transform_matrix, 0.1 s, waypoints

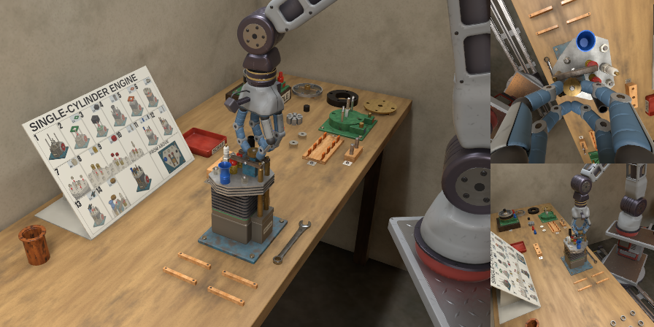R 671 -183 233, 0 0 -100, 65 -76 0, 22, tips 18 -19 146, 18 19 146, -18 3 146, -18 -7 146. Base. Camera 755 753 761, -5 -85 -52, -100 6 0
matrix: 0.756 0.654 0.002 0.671 0.654 -0.756 -0.002 -0.183 0.000 0.003 -1.000 0.233; gripper: 0.022; thumb: 0.018 -0.019 0.146; index: 0.018 0.019 0.146; middle: -0.018 0.003 0.146; ring: -0.018 -0.007 0.146
base: 0.000 0.000 0.000

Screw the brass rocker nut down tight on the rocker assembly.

matrix: 0.845 0.535 0.002 0.669 0.535 -0.845 -0.003 -0.181 0.000 0.003 -1.000 0.233; gripper: 0.006; thumb: 0.018 0.002 0.137; index: 0.018 -0.013 0.131; middle: -0.018 -0.027 0.126; ring: -0.018 0.022 0.128
base: 0.000 0.000 -0.001
